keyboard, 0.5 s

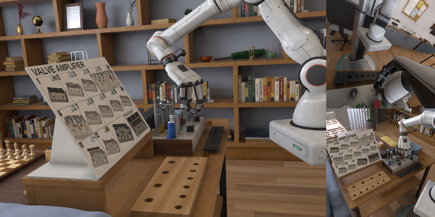R 101 261 1274, 5 99 11, 66 5 -75, 16, tips 21 48 176, 34 86 178, 9 84 178, -15 61 80, -31 60 72. Base. Camera 1178, -1 20 98, 100 6 0

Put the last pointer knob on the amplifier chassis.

> f28 x14
